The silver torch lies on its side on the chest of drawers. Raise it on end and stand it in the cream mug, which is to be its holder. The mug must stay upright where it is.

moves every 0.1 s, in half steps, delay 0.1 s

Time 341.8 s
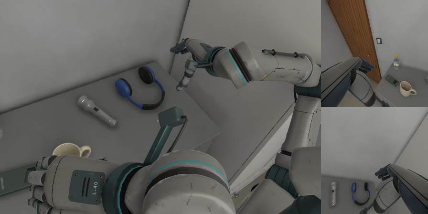C549 R528615385468592522486473595093t515490622i521603619m504605623r487605619l472601598e623610382 L482594296492589545600509501093t515510622i521397619m504395623r487394619l472398598e503613210

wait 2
Ri501500500r500493502l500498501
Ri502500500m501500500r500464501l501481507
Rm502500500r501442485l504457503
Rr503439464l509440482
Ri501500500r504461462l509452467
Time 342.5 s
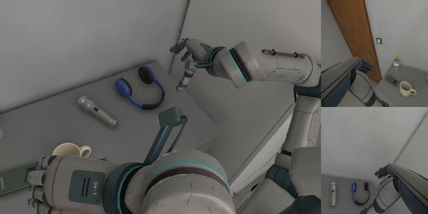C549 R528615385468592522486473595093t515490622i523603619m505605623r487558615l474571605e623610382 L482594296492589545600509501093t515510622i521397619m504395623r487394619l472398598e503613210

Rr503484472l507474470
Rr501497489l503492483
Rr500499495
Rr500499497
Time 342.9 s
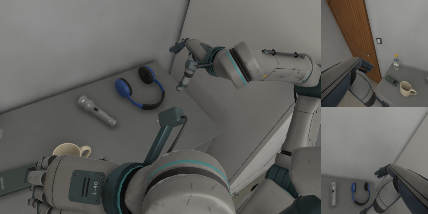C549 R528615385468592522486473595093t515490622i524603619m506605623r491532581l481533572e623610382 L482594296492589545600509501093t515510622i521397619m504395623r487394619l472398598e503613210

R496500500497502504500
R490498502494504507500
R484498503490506511500
R476498505485510516500
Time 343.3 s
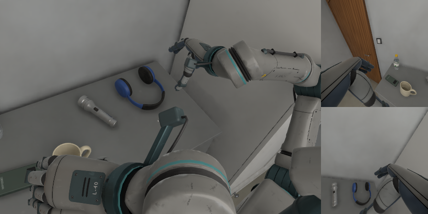C549 R527615385465592520489475596093t515490622i524603619m506605623r491531579l482532571e621610383 L482594296491589545600509501093t515510622i521397619m504395623r487394619l472398598e503613210

R470496507481514520500r500500499
R466496507479516525500e480502505
R460498510474518530500e477504507
R455498512471522532500e470506507
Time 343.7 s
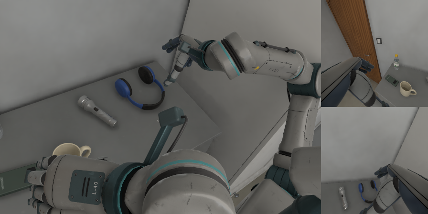C549 R519614386452587510503490599093t515490622i524603619m506605623r491532579l482532571e616611384 L482594296491589545600509501093t515510622i521397619m504395623r487394619l472398598e503613210

R450498515465526534500e465510510
R446500517462530536500e461514512
R443502520455534537500e459516512
R442506523452538538500e457518512
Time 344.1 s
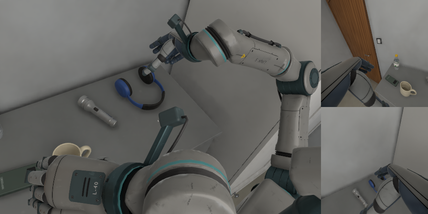C549 R507613389432573500522521595093t515490622i524603619m506605623r491532579l482532571e607613386 L482594296491589545600509501093t515510622i521397619m504395623r487394619l472398598e503613210

R441510525448542540500e457524512
R440516528445544537500e455528512
R440524533442548536500e455530512
R442532536438552533500e454532511
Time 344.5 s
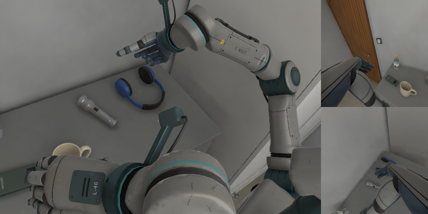C549 R493615395413550500537564567093t515490622i524603619m506605623r491532579l482532571e597619389 L482594296491589545600509501093t515510622i521397619m504395623r487394619l472398598e503613210

R444538535435554531500e453536509
R448546535433556527500e455540508
R451556536431560523500e457542507
R453564536430562520500e458544504
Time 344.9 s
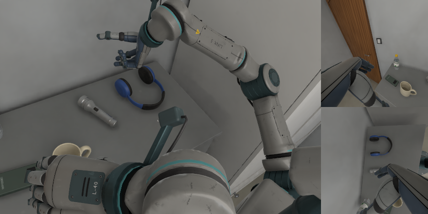C549 R481624404408534517536593510093t515490622i524603619m506605623r491532579l482532571e587627390 L482594296491589545600509501093t515510622i521397619m504395623r487394619l472398598e503613210

R457572531428562516500e460546504
R462576527430560511500
R467580524430560506500
R472584520433558503500
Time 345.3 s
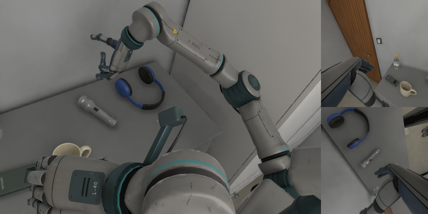C549 R471640411418541539516583446093t515490622i524603619m506605623r491532579l482532571e578637390 L482594296491589545600509501093t515510622i521397619m504395623r487394619l472398598e503613210

R475588516434558500500
R476584511437554499500
R481582507441552497500
R486578502446548494500
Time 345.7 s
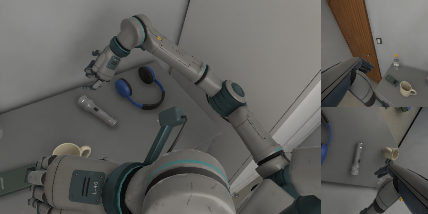C549 R466659415437563544485546413093t515490622i524603619m506605623r491532579l482532571e571647389 L482594296491589545600509501093t515510622i521397619m504395623r487394619l472398598e503613210

R488570499450542493500
R491564500455538493500
R492556497462532494500
R495548498468526493500
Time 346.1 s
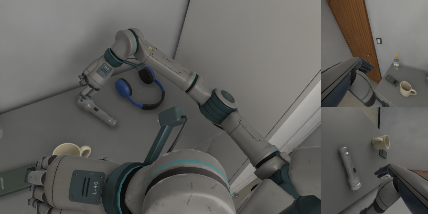C549 R464675414454581535458514410093t515490622i524603619m506605623r491532579l482532571e568655387 L482594296491589545600509501093t515510622i521397619m504395623r487394619l472398598e503613210

R496538497475520494500
R496528495482516495500
R497518499490510498500
R500510500496504500500
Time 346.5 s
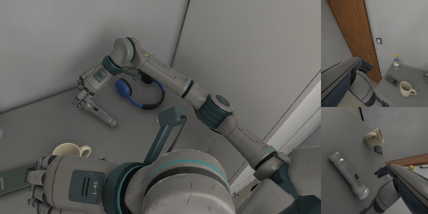C549 R464683413462589526446501416093t515490622i524603619m506605623r491532579l482532571e567657386 L482594296491589545600509501093t515510622i521397619m504395623r487394619l472398598e503613210

hold
R500498500500500500500
hold
hold
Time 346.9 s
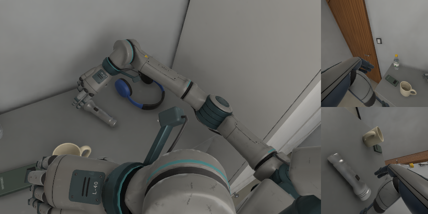C549 R464684413462589525445500417093t515490622i524603619m506605623r491532579l482532571e567658386 L482594296491589545600509501093t515510622i521397619m504395623r487394619l472398598e503613210

R496514502t500512500i500490503m500488500
R495530503
R493540503t500511500m500489500
R490544502t500511500i500489502m500489500
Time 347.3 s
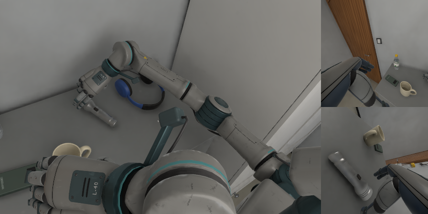C549 R463688414462589525445500417079t515500622i524595622m506594623r491532579l482532571e566660386 L482594296492589545600509501093t515510622i521397619m504395623r487394619l472398598e503613210

R490540502t500510500i500491501m500493500
R492530502t500509500i500496501r500499498l501500499
R496522500t500499500i500497500m500496500r500500499l501500500
R496514502t500499500i500496500m500496500
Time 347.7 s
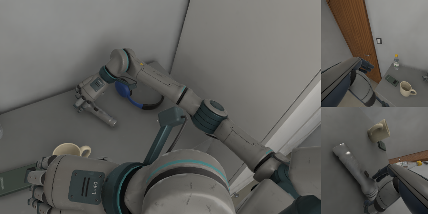C549 R461696414462589525445500417061t515511622i524587623m506587623r491531578l482532570e563662383 L482594296492589545600509501093t515510622i521397619m504395623r487394619l472398598e503613210

R499508503t500499500i500497500
R500502500t500503500i500498500
Rt500512499i499496500m500493499r500499498l500500499
Rt501524496i499489500m500487498r500499496l501500497
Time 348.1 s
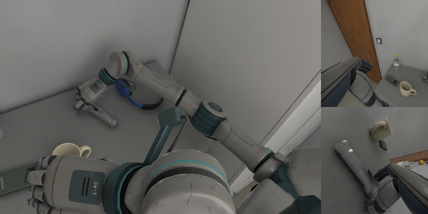C549 R461697414462589525445500417057t515511622i524583623m506583623r491532578l482532570e563662383 L482594296491589545600509501093t515510622i521397619m504395623r487394619l472398598e503613210

Rt500503500i500501500m500498500r500500499l500501501
Rt500492501i501500500m501498501r500500501
R501500502t500497500i500492499m500497500r500500501
Rt501517495i499481497m500488497r500499497l501499498
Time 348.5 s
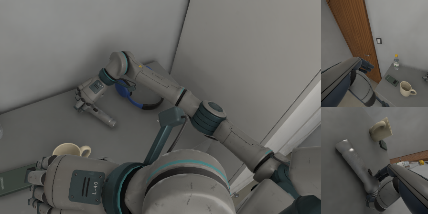C549 R461697414462589525445500417047t515516622i524579623m506577623r491531578l482532570e563662383 L482594296492589545600509501093t515510622i521397619m504395623r487394619l472398598e503613210

Rt503535488i498475495m499481494r500499496l502499496
Rt503535486i498478494m499481493r500499496
R500498500t503536486i498479495r500499496l502500496
Rt504537485m500483494r500499496l501499496
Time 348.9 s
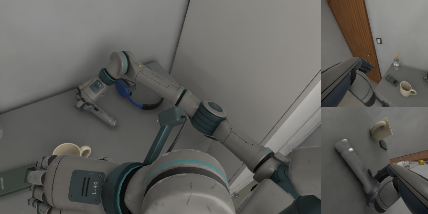C549 R461698415462589525445500417034t516521621i523568622m506570622r491530575l483531566e563662383 L482595296492589545600509501093t515510622i521397619m504395623r487394619l472398598e503613210

Ri498480495r500499496l501499496
Rr500499496l501499496
Rr500499496l501500496
Rt504538484r500499496
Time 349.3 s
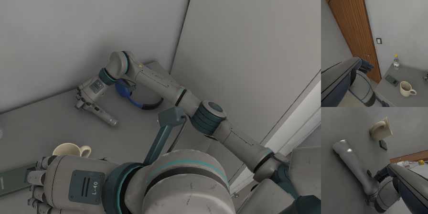C549 R461697415462589525445500417034t515520622i524568623m507570622r492529569l484530559e563662383 L482594296492589545600509501093t515510622i521397619m504395623r487394619l472398598e503613210

Rr500499496l500500498
Rr500500496l500500498
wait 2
R500498500r500500497l500501500
R499486498
R498470496503502501500
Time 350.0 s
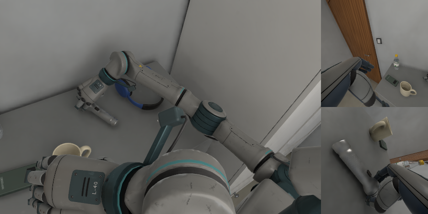C549 R461697415462589525445500417034t515520622i524568623m507570622r492528565l483531556e563661383 L482595296492589545600509501093t515510622i521397619m504395623r487394619l472398598e503613210

R498450492508504507500
R499432489512504512500
R500418482519506517500
R501412473524510522500t506538483r500501498
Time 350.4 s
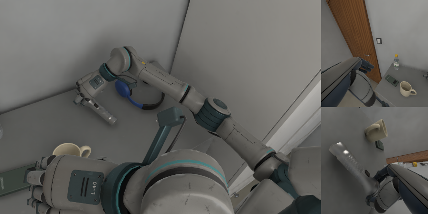C549 R460685413457584533442503418033t515520622i524568623m507570622r492528564l483531556e571661389 L482595296492589545600509501093t515510622i521397619m504395623r487394619l472398598e503613210

R499416465526510523500
R496422460526510523500
R496426453526510523500
R496432449526510523500
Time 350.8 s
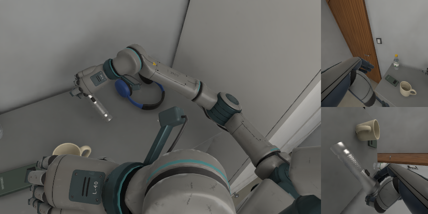C549 R459666406447567553435508425033t517520622i524568623m507569622r492529564l483531556e579660394 L482594296492589545600509501093t515510622i521397619m504395623r487394619l472398598e503613210

R493438443526510523500
R493442439526510523500
R494448436526510523500
R493452433526510523500
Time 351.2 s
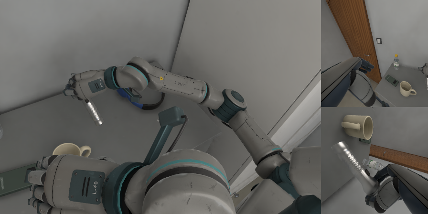C549 R458652394442544569427510432033t517520622i524568623m507569622r492529564l483531556e580657395 L482594296492589545600509501093t515510622i521397619m504395623r487394619l472398598e503613210

R493460428528510522500
R495464427529510524500
R496470427527510525500
R496476431526510523500
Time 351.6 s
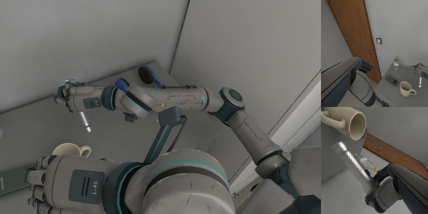C549 R457643379442518580420509440033t517520622i524568623m507569622r492529564l483531556e576655392 L482595296492589545600509501093t515510622i521397619m504395623r487394619l472398598e503613210

R498482430528510522500
R500486429529510524500
R502492428527512525500t503538483i497479494m499485494
R504496434526512523500
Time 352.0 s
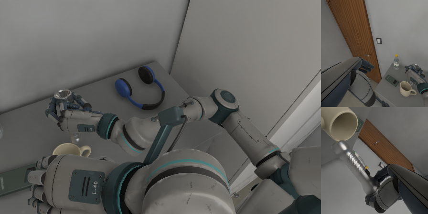C549 R457638364448491585415506448033t517520622i524568623m507569622r492529564l483531556e568653387 L482595296491589545600509501093t515510622i521397619m504395623r487394619l472398598e503613210

R505500445525510519500
R506504455521508517500
R503506468515506513500
R501506478509502509500
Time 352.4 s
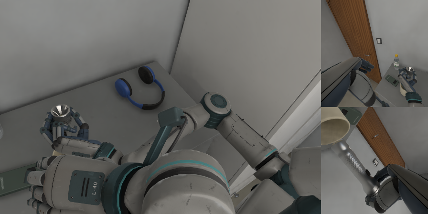C549 R458638352457470585411501455033t516520622i525568623m507570622r492529564l483531556e562652382 L482595296491589545600509501093t515510622i521397619m504395623r487394619l472398598e503613210

R501504488504502505500
hold
hold
R501516502503500501500
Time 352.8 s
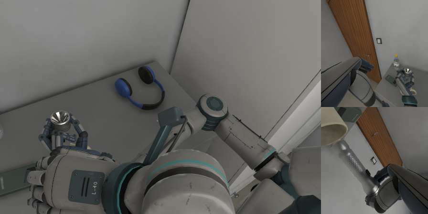C549 R458639350459466585410499456033t516520622i525568623m507570622r492529564l483531556e561652381 L482595296492589545600509501093t515510622i521397619m504395623r487394619l472398598e503613210

R501534502504500503500
R501550502504500505500
R501562502
R503566501501500502500
